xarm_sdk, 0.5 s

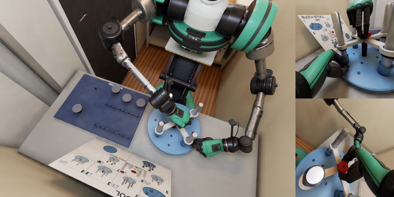R 441 85 132, -1 2 -100, -13 99 2, 37, tips 15 19 124, 24 71 126, 6 71 125, -10 41 57, -21 40 52. L 472 202 38, -13 -55 -83, -74 61 -29, 0, tips 16 -45 123, 23 -51 125, 6 -48 123, -10 -43 56, -22 -42 51. Base. Camera 715 36 804, -42 -17 -89, -43 90 2
right.set_servo_cartesian([441.4, 84.6, 132.0, 178.8, -0.5, -172.4])
right.set_gripper_position(325)
right.move_thumb(14.6, 19.4, 124.5)
right.move_index(24.0, 71.4, 125.6)
right.move_middle(6.2, 70.8, 125.4)
right.move_ring(-9.5, 41.3, 57.2)
right.move_little(-21.3, 40.4, 52.1)
left.set_servo_cartesian([472.4, 202.2, 38.4, -160.6, -28.7, -139.3])
left.set_gripper_position(0)
left.move_thumb(15.9, -44.7, 123.0)
left.move_index(23.2, -51.4, 124.9)
left.move_middle(6.2, -47.8, 123.0)
left.move_ring(-10.1, -42.6, 55.8)
left.move_little(-21.7, -41.6, 50.8)
base.move(0.0, 0.0, 0.0)

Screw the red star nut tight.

right.set_servo_cartesian([440.0, 83.6, 129.8, 179.4, -1.4, -217.6])
right.set_gripper_position(192)
right.move_thumb(16.5, 33.0, 122.3)
right.move_index(22.7, 63.6, 124.7)
right.move_middle(6.0, 64.0, 123.5)
right.move_ring(-10.5, 42.2, 56.5)
right.move_little(-21.6, 42.1, 50.5)
left.set_servo_cartesian([471.4, 202.8, 31.9, -161.2, -28.9, -139.0])
left.move_thumb(17.5, -60.3, 115.8)
left.move_index(20.9, -42.3, 121.0)
left.move_middle(5.3, -42.0, 120.8)
left.move_ring(-10.5, -42.1, 55.8)
left.move_little(-21.3, -41.4, 51.1)
base.move(0.1, 0.0, 0.0)
